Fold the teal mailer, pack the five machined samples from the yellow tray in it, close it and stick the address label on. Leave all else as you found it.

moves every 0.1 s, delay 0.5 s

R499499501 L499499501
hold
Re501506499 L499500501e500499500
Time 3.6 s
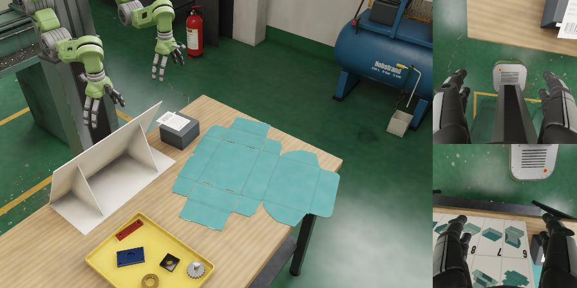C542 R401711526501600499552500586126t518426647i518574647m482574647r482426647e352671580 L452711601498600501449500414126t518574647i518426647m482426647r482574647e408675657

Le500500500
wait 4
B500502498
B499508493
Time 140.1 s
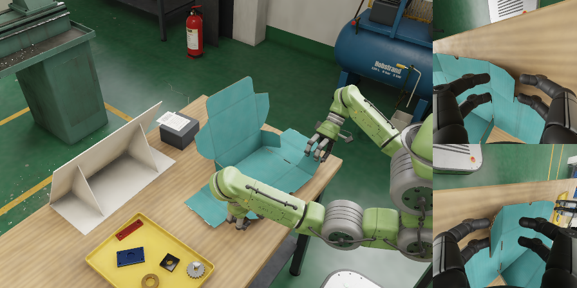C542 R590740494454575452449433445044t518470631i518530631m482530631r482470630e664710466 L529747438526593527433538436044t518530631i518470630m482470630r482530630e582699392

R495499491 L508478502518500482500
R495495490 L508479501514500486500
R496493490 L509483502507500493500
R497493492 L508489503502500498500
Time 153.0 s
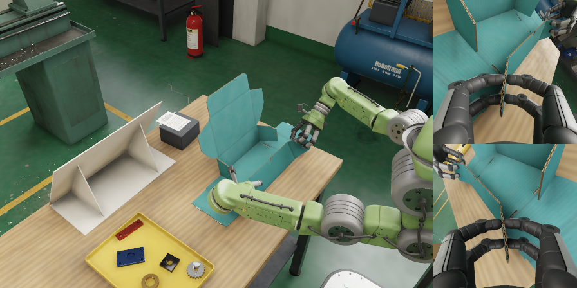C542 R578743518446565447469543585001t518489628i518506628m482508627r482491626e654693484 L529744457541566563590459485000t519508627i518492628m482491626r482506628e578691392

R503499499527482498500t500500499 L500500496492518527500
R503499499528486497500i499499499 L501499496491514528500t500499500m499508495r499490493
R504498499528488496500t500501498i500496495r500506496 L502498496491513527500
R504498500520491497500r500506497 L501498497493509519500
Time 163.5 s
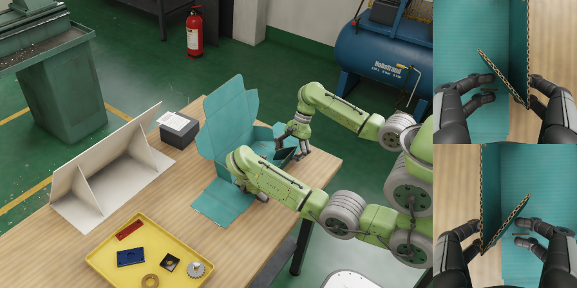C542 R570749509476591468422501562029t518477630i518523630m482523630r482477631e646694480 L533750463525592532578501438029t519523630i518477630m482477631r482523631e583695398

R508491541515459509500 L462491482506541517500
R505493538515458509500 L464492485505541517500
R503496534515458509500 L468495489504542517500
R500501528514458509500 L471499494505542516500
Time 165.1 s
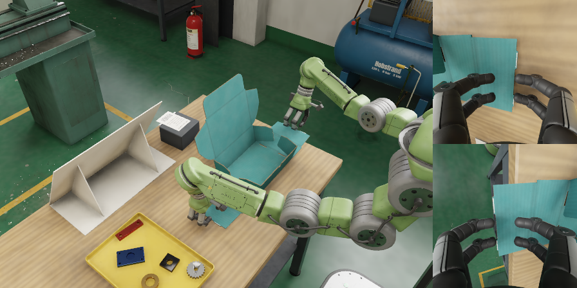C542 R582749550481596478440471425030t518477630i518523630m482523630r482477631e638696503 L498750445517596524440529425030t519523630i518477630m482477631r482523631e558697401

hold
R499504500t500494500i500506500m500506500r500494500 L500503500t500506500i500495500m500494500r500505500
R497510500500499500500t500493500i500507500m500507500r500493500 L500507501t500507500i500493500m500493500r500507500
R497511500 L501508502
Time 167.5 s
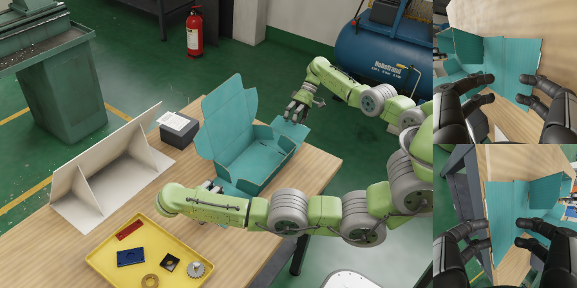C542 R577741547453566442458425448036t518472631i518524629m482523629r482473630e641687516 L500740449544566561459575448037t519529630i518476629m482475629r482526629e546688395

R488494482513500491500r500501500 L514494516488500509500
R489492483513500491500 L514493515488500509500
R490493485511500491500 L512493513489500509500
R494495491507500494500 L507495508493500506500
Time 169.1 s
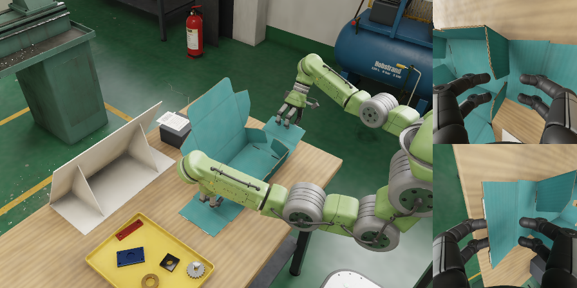C542 R570737536466585460447447434044t518470631i518530630m482530631r482470631e637690502 L508737459531585544448553434044t519530631i518470631m482470631r482530630e559691401

L504479504493500505500
L509461511488501510500
R501499499 L519461526487501511500
L529479538488501509500
L533496544490501507500
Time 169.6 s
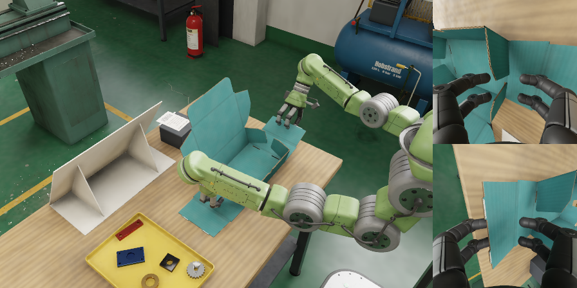C542 R570737536466585460447447434044t518470631i518530630m482530631r482470631e637690502 L508737458531585544448553434044t519530631i518470631m482470631r482530630e559691401

L533511542492501506500
L527527533495501504500
L519540523
L510548512
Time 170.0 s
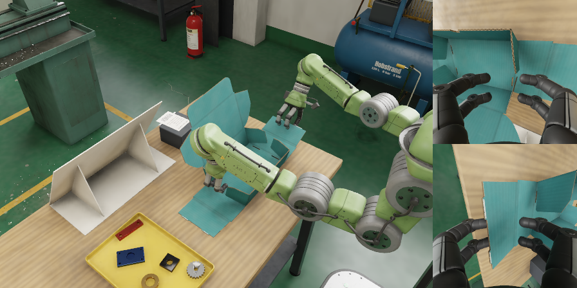C542 R570737536466585460447447434044t518470631i518530630m482530631r482470631e637690501 L514726467519594529441534427044t519530631i518470631m482470631r482530630e565685409

L505549505
R499498496 L502536501
R497498493500501500500 L500521499
R495500489 L499510498
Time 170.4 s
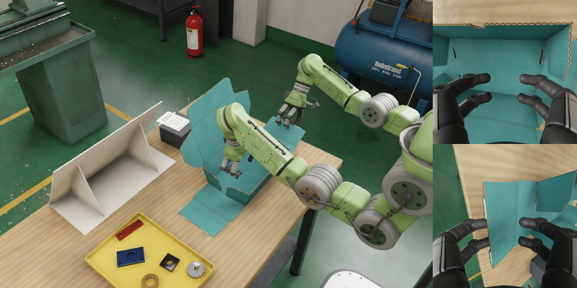C542 R570738536466585459447447434044t518470631i518530630m482530631r482470631e637690501 L525736482514597520439524425044t519530631i518470631m482470631r482530630e571690416

R494501488500501500500 L500507498
R495501491
L501503499500500500500t500501501
Lr500501501
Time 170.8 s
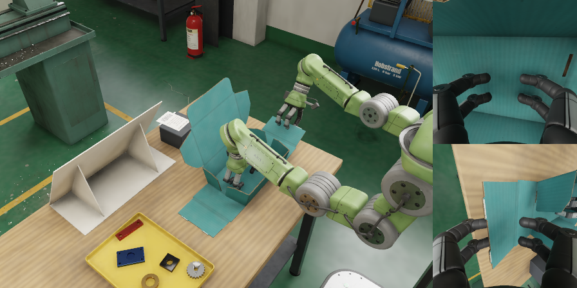C542 R569737535466585460446447434044t518470631i518530630m482530631r482470631e637690501 L526751484514597520439524425043t519530630i518470631m482470631r482530630e572697416

R500499499t501501499r500501499
hold
Lt500501501
Rr500501500 Lr500501501
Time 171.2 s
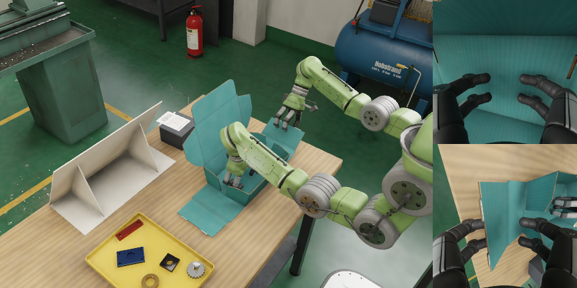C542 R567738532466585460446447434044t518469631i518530630m482530631r482469631e637691499 L526752484513597520438524425043t519529630i518470631m482470631r482530630e572697416

hold
R499499499 Lt500502502
hold
hold
Rt499501500 Lr500501501
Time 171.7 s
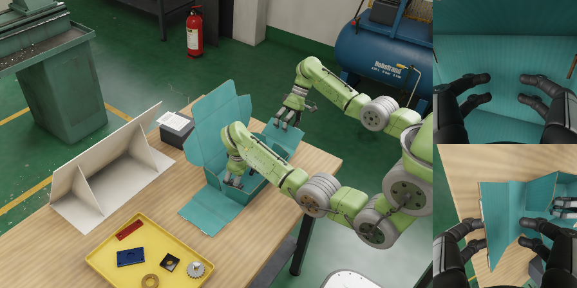C542 R567738532466585460446447435044t519470630i518530630m482530631r482470630e637691499 L526752484513597520438523425043t519530630i518470631m482470631r482530630e572697416

hold
Rr500502500
R496491494 Lt499502501
R490476483
R484465473501501499500r500501500
R479464469502501498500 Lt500502502
R474468467503500497500
R470472466503499497500
R468478463504499497500t500500501
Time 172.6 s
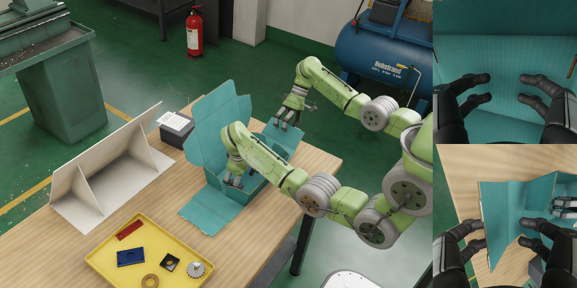C542 R566735531466585460446447435044t518470630i518530630m482530631r482470631e636690498 L526752484513597520438523425044t518530630i518470631m482470631r482530631e572697416

R465486461504500497500
R466496461503500497500
R468506463503500497500r500499500
R474514469503500498500 Lt501503502
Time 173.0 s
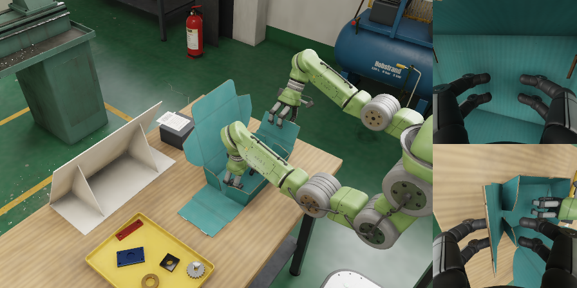C542 R557722518468587464444451433044t518470630i518530630m482530631r482470631e632684492 L526752484513597520438523425044t518530630i518470631m482470631r482530631e572697417

R481518475503500499500
R488520482502500499500t501501499 L501503498
R492522487502500499500
R495518492
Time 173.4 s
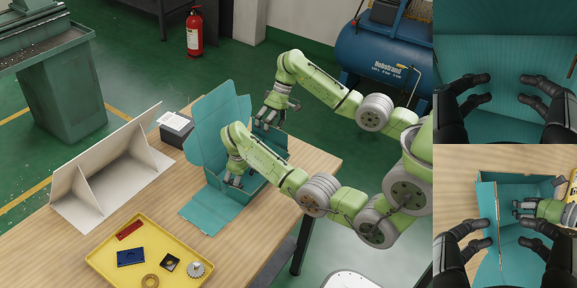C542 R543718503472591468442458431044t518470631i518530630m482530631r482471631e623681485 L526752484513597520438523425043t518530631i518470631m482470631r482530631e572697417

hold
Rr500501501
Lt500503501
Rt499500501
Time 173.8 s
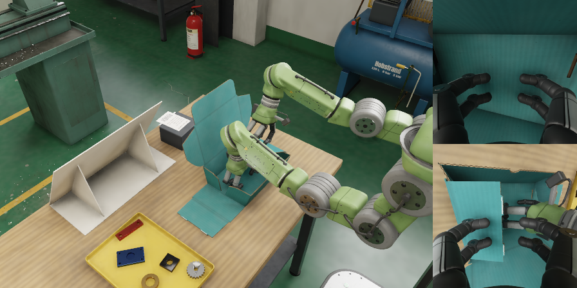C542 R536725494475593471441462429044t519470631i518530630m482530631r482470630e619684482 L526752484513597520438523425044t519530631i518470631m482470631r482530631e572697417

R504493502498500501500t499495505i500506505m500506505r500494506 Lt499503501
R509475508497500503500t499488512i500510511m500510511r500487514
R517467518495501504500t499486511r500486513
R525472528494500505500t500493506r500489509
R530486536493500505500t500500501r500494504e518498520
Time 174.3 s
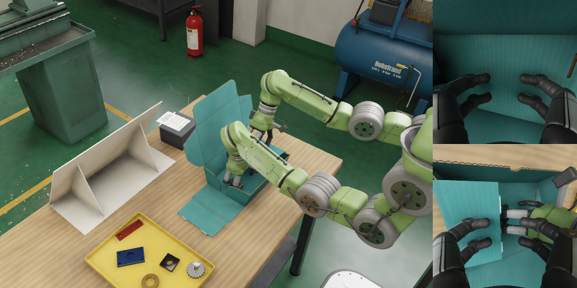C542 R535728493475593473441463428044t519470630i518530630m482530631r482470630e619685481 L526752484513597520438524425044t519530631i518470631m482470631r482530631e572697417

R530496539492500506500e518503521
R530502539491500506500t501502499r500502499e518504522
R530503538492499506500t501501499r500506497e516503522 Lt500503502r500501500
R528503534493499505500r500506496 L501492498
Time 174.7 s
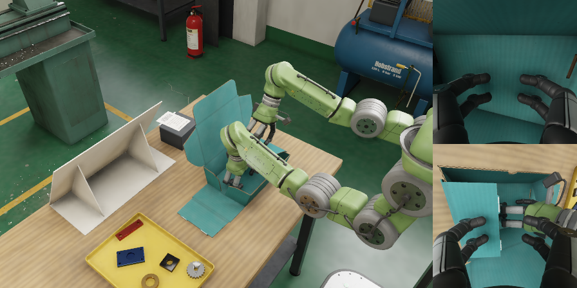C542 R539719498471591469442458431066t518458641i518540641m482540641r482458643e624682484 L526752484513597520438524425044t518530630i518470631m482470631r482530631e572697416

R523501527495500504500 L502472497t501502502
R519500521497500503500 L500452496t501500500
R518500518497500502500 L497443493t500498499r500499500
R518502518497500502500 L490450485499500502500
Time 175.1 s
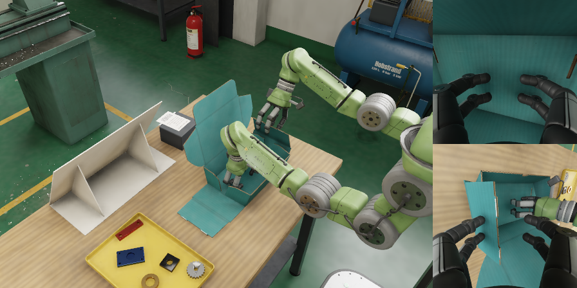C542 R551717513464584459446445436064t518460642i518540641m482540641r482455645e631683493 L526752484513597520439524425044t518530630i518470631m482470631r482530631e572697416

R518504518497500503500 L481465473498500505500t500498499
R516510516496500503500 L473483465496500508500
R512517511496500503500 L469498462495500510500
R508522507497500503500 L472515465494500510500
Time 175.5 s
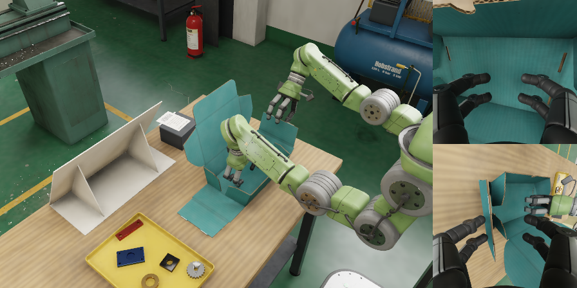C542 R560717524460579453450438440063t519460641i518540641m482540641r482460642e635682498 L526740483513597521439524425046t519532632i518470631m482470631r482531631e571691416

R503523504498500503500 L479533472493500508500
R501519502498501502500 L488534482494500505500
L495519492
hold
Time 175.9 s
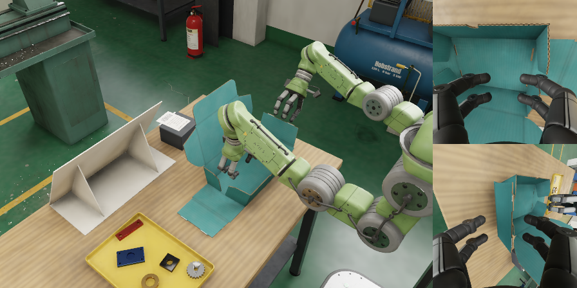C542 R567720532457574449452433443063t519460641i518540641m482540641r482460642e638683503 L518728472504598517437516424044t519530631i518470631m482470631r482530631e570688412

hold
hold
L501500499499500500500
R500498499 L501501500
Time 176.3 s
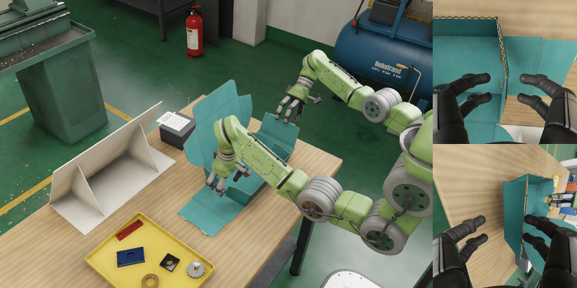C542 R568729533454571446454429446064t519460641i518540641m482540641r482460642e639687504 L509739462496599509436504423044t519530631i518470631m482470631r482530631e571695410

R499490498 L501508500499500500500
R499481496 L501515500498500500500
R502477498 L501520499497500500500
R505479501 L501518499497500500500
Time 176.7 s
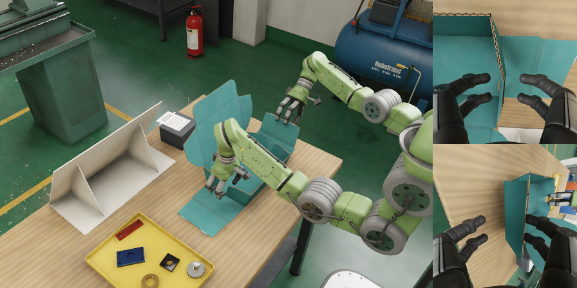C542 R568729533454571447454429446064t519460641i518540641m482540641r482460642e639687504 L509739462495599509436504423044t519530631i518470631m482470631r482530631e571695410

R504487502 L501512499498500500500
R502495501 L501504500
hold
hold
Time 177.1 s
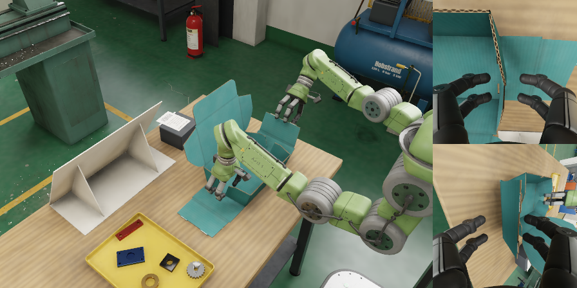C542 R567724533454571447454429446064t519460641i518540641m482540641r482460642e639685503 L510744462495600506436502423044t519530631i518470631m482470631r482530631e571696411

hold
hold
R501499498
L500499499
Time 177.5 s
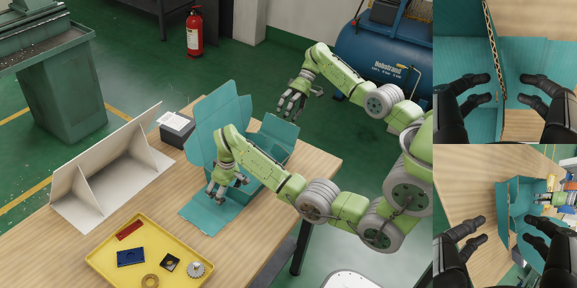C542 R568720534454571447454429446064t519460641i518540641m482540641r482460642e639682504 L510748462496600504436500423044t519530631i518470631m482470631r482530631e571697411

hold
R501499499
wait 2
R508509508 Lt500494500i500505500m500505500r500495500
R514520516499500501500 L500500499
R512530514498500502500 Li500505500m500505500r500495500
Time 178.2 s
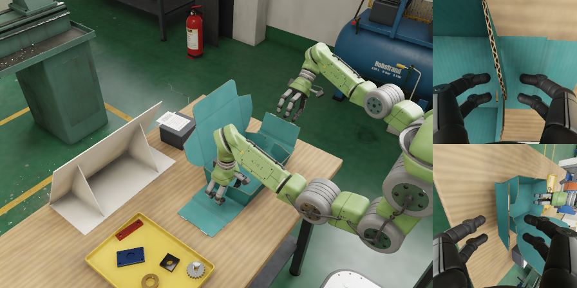C542 R569720534454571447454429446064t519460641i518540641m482540641r482460642e640682504 L510748462495600504436500423044t519530631i518470631m482470631r482530631e571697411

R504532507498500502500 Lt500498500i500505500m500505500r500495500
R500523501 Li500505500m500505500r500495500
L500499499t500498500i500505500m500505500r500495500
Lt500497500i500505500m500505500r500495500
Lt500497500i500505500m500505500r500495500
